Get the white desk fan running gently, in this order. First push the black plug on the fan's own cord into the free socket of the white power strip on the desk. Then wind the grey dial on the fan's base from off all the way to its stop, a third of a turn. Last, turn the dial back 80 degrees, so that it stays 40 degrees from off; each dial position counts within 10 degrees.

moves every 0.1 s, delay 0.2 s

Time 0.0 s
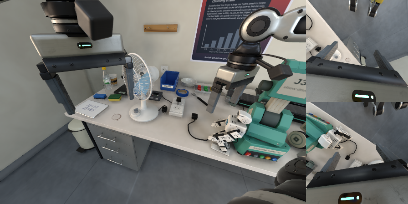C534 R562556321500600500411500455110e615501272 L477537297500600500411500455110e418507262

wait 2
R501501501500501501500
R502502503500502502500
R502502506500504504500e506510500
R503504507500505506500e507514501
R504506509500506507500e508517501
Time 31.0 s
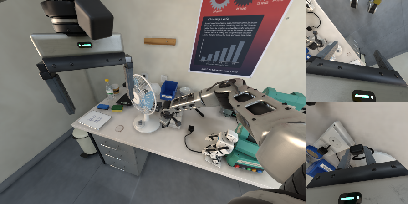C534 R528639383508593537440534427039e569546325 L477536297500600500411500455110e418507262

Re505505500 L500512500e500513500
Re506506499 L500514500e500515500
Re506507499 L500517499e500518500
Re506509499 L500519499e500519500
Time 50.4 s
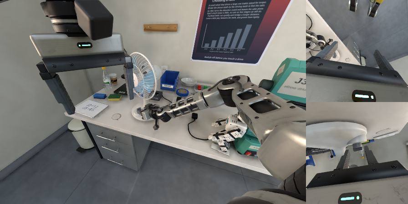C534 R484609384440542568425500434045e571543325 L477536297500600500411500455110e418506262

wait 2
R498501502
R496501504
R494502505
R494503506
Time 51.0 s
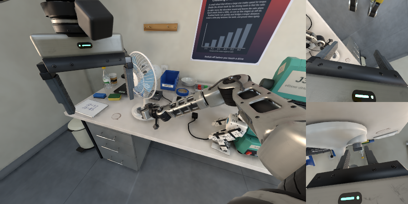C534 R484609385440542568425500434045e571543325 L477536297500600500411500455110e418507262

R494503507
R494502507
R494502505
R495503505
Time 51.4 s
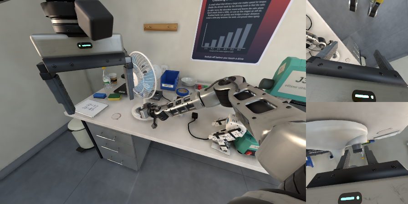C534 R481610387440542568425500434045e568544326 L477537297500600500411500455110e418507262

R495503505
R495503504
hold
hold
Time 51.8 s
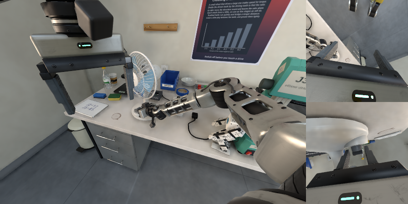C534 R479611389440542568425500434045e565546326 L477537297500600500411500455110e418507262

hold
R500500500500500500496
hold
R500500500500500500496
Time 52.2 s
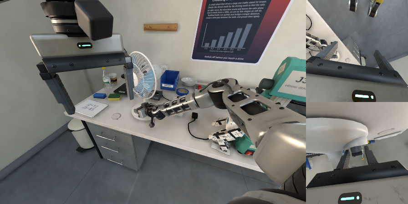C534 R478612390440542568425500434043e564546326 L477537297500600500411500455110e418507262

hold
R500500500500500500496
hold
R500500500500500500496
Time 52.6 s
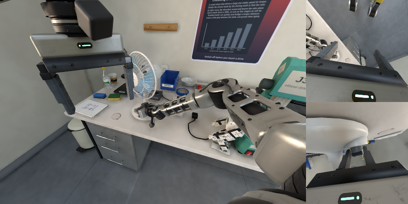C534 R478612390440542568425500434037e564546326 L477537297500600500411500455110e418507262

hold
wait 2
R500500500500502500496
R500500500500505500500
R500500500500509500500e490496502
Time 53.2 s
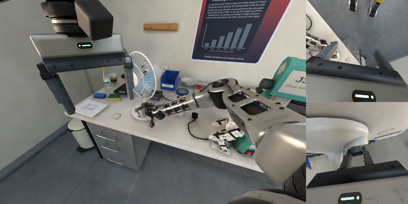C534 R478612390440542568425500434031e564546326 L477537297500600500411500455110e418507262

R501499500500511500500
R501499500500512500500
R500499500500513500500
R500500500500514500500e487507500
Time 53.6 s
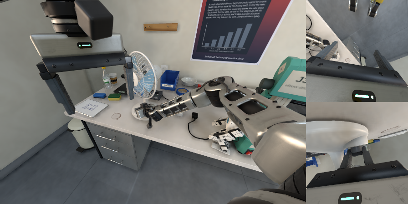C534 R479611390449542575417500444031e560545327 L477536297500600500411500455110e418507262

R501500501501515500500
R501500500501516500500
R501500500500517500500
R501500500500517500500
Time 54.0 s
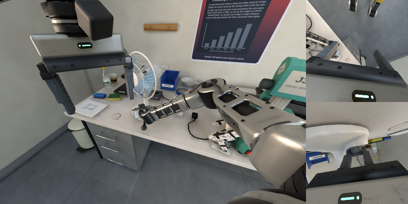C534 R479612390466542584407500463031e554547327 L477537297500600500411500455110e418507262

R501500500500517500500e477505497
R501500500500517500500
R501500500500517500500
R500501500500517500500
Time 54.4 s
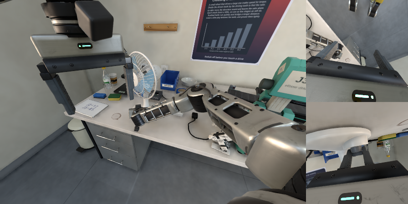C534 R479612390489542590401500488031e545550326 L477537297500600500411500455110e418507262

R500501500500516500500
R500501500500515500500
R500500500500515500500
R500500500500514500500
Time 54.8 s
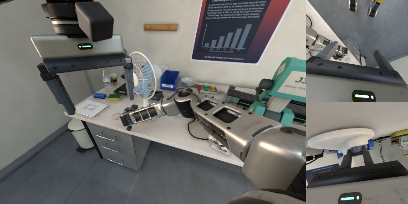C534 R480612391513542590401500514031e534554323 L477537297500600500411500455110e418507262

R499500500500512500500
R499500500500510500500
R500500499500509500500
R500500499500506500500
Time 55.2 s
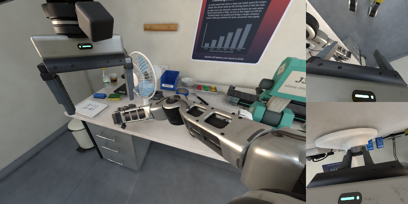C534 R480612390532542585407500536031e523558318 L477537297500600500411500455110e418507262

R500500499500503500500
hold
hold
hold
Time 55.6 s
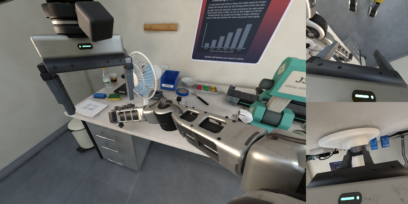C534 R481612390541542581411500545031e517560315 L477537297500600500411500455110e418507262

hold
hold
hold
hold
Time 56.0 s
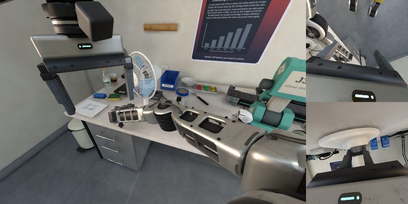C534 R481612390541542581411500545031e517560315 L477537297500600500411500455110e418507262

hold
hold
hold
hold
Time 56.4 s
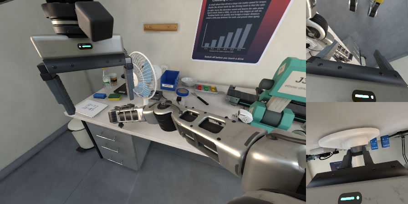C534 R481612390541542581411500545031e517560315 L477537297500600500411500455110e418507262

hold
hold
R499500499500500500515
R499500499500500500512
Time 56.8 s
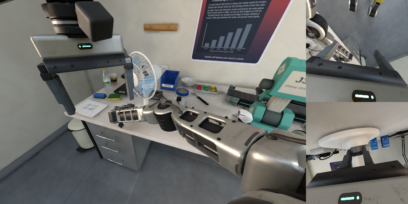C534 R481612390541542581411500545031e517560315 L477537297500600500411500455110e418507262

hold
hold
R500499501500499500500
R500499501500495500500
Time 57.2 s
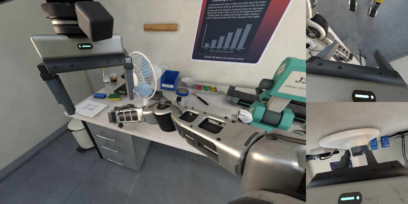C534 R480612390541542581411500545043e516560314 L477537297500600500411500455110e418507262

R500499501500492500500e519491512
R500500501500489500500
R499500500500487500500
R499501501500485500500
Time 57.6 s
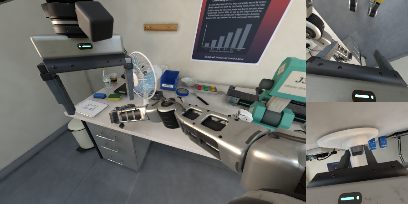C534 R480612390535542583408500539043e521558317 L477537297500600500411500455110e418507262

R500500501500483500500
R500500501500482500500e529488511
R500500500500482501500
R499500501500482500500
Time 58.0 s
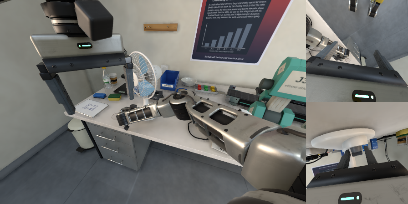C534 R480612390516542589402500518043e532554323 L477537297500600500411500455110e418507262

R499501501500482500500
R498500500500483500500
R499501499500484500500e521492503
R499501499500484500500
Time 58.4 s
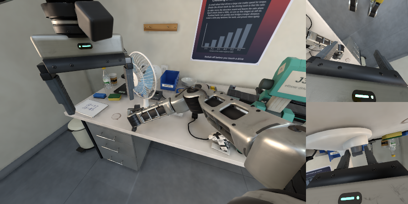C534 R480612390491542590400500490043e544551326 L477537297500600500411500455110e418507262

R499500500500485500500
R499500500500488500500
R499500500500490500500
R499500500500494500500
